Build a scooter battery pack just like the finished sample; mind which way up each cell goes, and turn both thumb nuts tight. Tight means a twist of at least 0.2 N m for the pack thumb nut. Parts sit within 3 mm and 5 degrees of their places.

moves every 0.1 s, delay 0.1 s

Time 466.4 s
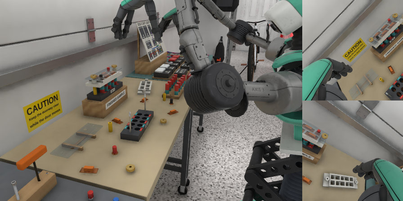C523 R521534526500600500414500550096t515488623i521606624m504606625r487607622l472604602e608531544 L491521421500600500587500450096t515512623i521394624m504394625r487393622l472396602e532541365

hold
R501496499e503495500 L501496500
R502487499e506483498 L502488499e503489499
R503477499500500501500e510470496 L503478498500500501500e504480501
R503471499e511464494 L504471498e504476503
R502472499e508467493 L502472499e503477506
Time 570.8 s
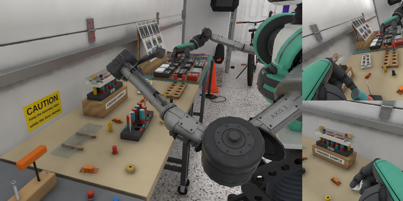C523 R534571539476585453403480514017t515524624i515570625m506543574r490540566l479539560e647557537 L491564439525586545524540411008t515471624i516441626m507455562r490458556l478459551e533558334

R518511541517505490500e504489503 L498505498484506511500e489482509
R518512540517505490500 L498506499484506511500
R517511540516506490500 L497505499484507511500
R516512540516506489500 L497507498484507511500
R516513540516506489500 L498510498484506511500
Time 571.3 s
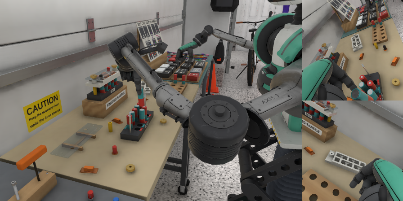C523 R543577561488597481402492520017t515524624i515570625m506543574r490540566l479539560e648553538 L489567437511598517508517402008t515471624i516441626m507455562r490458556l478459551e527550339

R513515532514505491500 L498523499488505509500
R508519519509503495500 L499539500493503505500
R503518508504501498500 L500547500
R501510502 L500540500
L500525500
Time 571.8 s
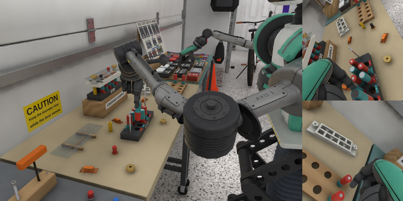C523 R548585575500600500403500526017t515524624i515570625m506543574r490540566l479539560e648552539 L487581436500600500500500400008t515471624i516441626m507455562r490458556l478459551e526551342

L501511500
L501502500t503486496i502513495r500499499
hold
hold
R498506499 L499500500501500499500
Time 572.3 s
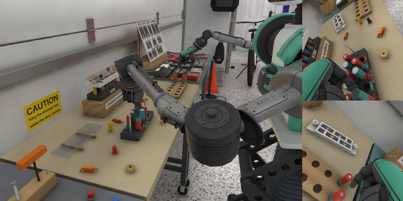C523 R549585575500600500403500526017t515524624i515570625m506543574r490540566l479539560e649552538 L487588436500600500500500400008t516471624i516441626m507455562r490457556l478458551e528554342

R496513498e500496501 L498500501502500498500
R496519499 L497500502502500497500
R497520499 L497500502502500497500
R499518500 L497503502
R500514499 L498504502
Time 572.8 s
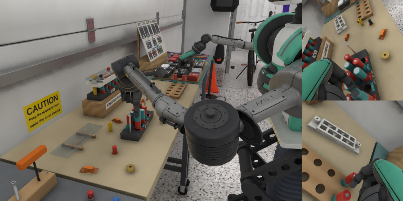C523 R547592574500600500403500526017t515524624i515570625m506543574r490540566l479539560e649551539 L487588437504600502500502400008t516471624i516441626m507455562r490457556l478458551e527554343

R500508500 L498505502
L498505501
L499506501
L501508500
L501509499e501501497
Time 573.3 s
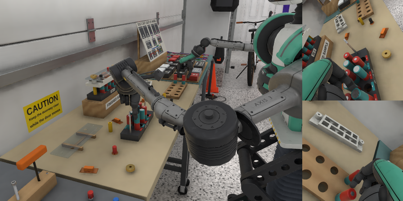C523 R547596574500600500403500526017t515524624i515570625m506543574r490540566l479539560e649552538 L485591437504600503500503400008t516471624i516441626m507455562r490457556l478458551e527555344

L501509499e501500497
L500505499
hold
Lt501487496
Lt501484495i503516494
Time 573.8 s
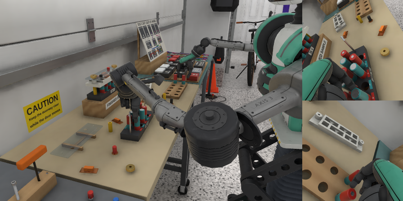C523 R547596574500600500403500526017t515524624i515570625m506543574r490540566l479539560e649552538 L486594437504600503500503400008t516470624i516440626m507455562r490457556l478458551e528556343

Lt501481494i503519493
Lt502477492i504523490
Re497512497 Lt502474490i505526488
Re495522494 Lt503472489i505528486
Re493527492 Li501529486
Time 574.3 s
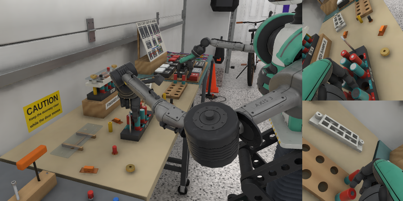C523 R547596574500600500403500526017t515524624i515570625m506543574r490540566l479539560e648553538 L486594437504600503500503400006t514469623i519441626m507455562r490457556l478458551e528556343

Re491527492 Lt506472489
R500500499500500499500e489528490 L500501500i505528487
Re487528489
Re486527488
Rt500502500i500497500e486524489 Lt504481494i503519493
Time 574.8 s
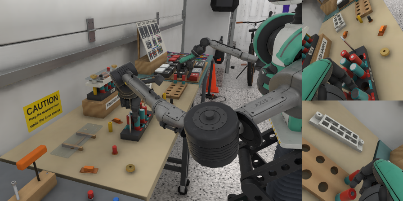C523 R547596574500600500403500526017t515524624i515570625m506543574r490540566l479539560e644567534 L486594437504600503500503400006t514469624i517441626m507455562r490457556l478458551e528556343

Rt500503500i500496500 L500500500t501496499i501505499
R500500500 Lt500501500i499500500
Rt500503500i500496500 L500499500t499502500i498499500
Ri500496500 L501495499t500502500i499498500
Rt500503500i500496500 L500484499t500502500
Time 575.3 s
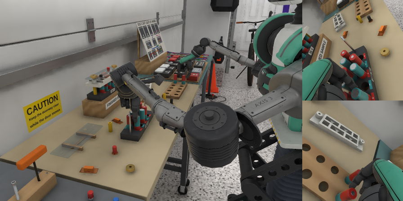C523 R547596574501600500403501526011t515528624i515564625m506543574r490540566l479539560e640573531 L486594437504600503500503400010t514472624i516438626m507455562r490457556l478458551e528556343

R500500500i500496500 L500475496502498499500t501506500i500492499m500500502r500501502l500501501
Rt499503500i500495500 L502473488506493496500i499493499m500501507r500502506l501502505
Rt500501500i500498499 L504478479510488493500t501502500m500502508r500501504l500501504
Rt501512497i502487496m500500498r500500498l500500498 L504480474512485492500m500501507r500503504l501502504
R501497499t502523492i504478491m500500497r500500497 L504481473512485491500m499500505r500501505l500501504
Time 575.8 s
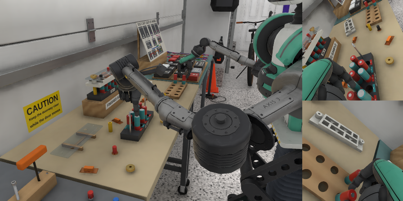C523 R547596574501600500403501526009t515529624i515562625m506543574r490540566l479539560e640573531 L487583432509599513512512401018t515477624i516431625m507457569r490459560l478460555e530554337

R500488500t503528489i505473488l501500497 L504480474512485491500m500500502
R500477500m500500497r500500497 L505481474512486491500m500500502l500499503
R499465499t503528489i505473488m500500497r500500497l501501497 L505480474513486491500m500500502r500500502l501500502
R497460492500498500500m500500497 L505481474513485491500r500500501
R489465474500495500500m500500497r500500497l500500498 L505481474512485491500
